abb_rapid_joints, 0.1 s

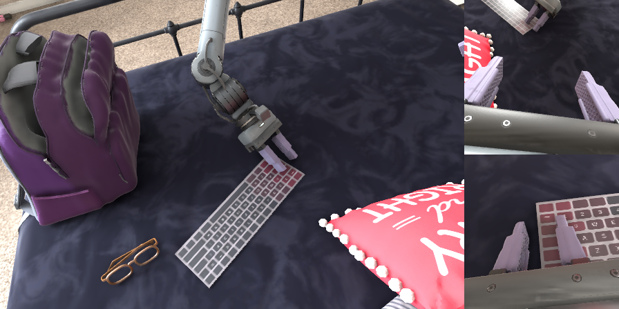R joints -18 4 25 71 -50 -5 153, 356 -282 24, 71 42 -57, 56 -83 8, 37. L joints 72 40 -110 91 -27 32 -147, 418 48 262, -24 -78 -57, -94 34 -7, 94. Torso joints 612. Camera 734 -433 692, -55 4 -83, 26 96 -13
T_ROB_R: MoveAbsJ [-17.9,3.9,25.4,71.1,-49.9,-5.4,153.4], vmax, fine, tool0;
T_ROB_R: g_MoveTo 36.8;
T_ROB_L: MoveAbsJ [72.3,39.9,-109.7,91.1,-27.5,32.3,-146.6], vmax, fine, tool0;
T_ROB_L: g_MoveTo 94.0;
Set_torso [612.2];

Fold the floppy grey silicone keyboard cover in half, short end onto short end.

T_ROB_R: MoveAbsJ [-17.5,4.1,25.2,70.0,-49.7,-5.0,152.9], vmax, fine, tool0;
T_ROB_R: g_MoveTo 31.8;
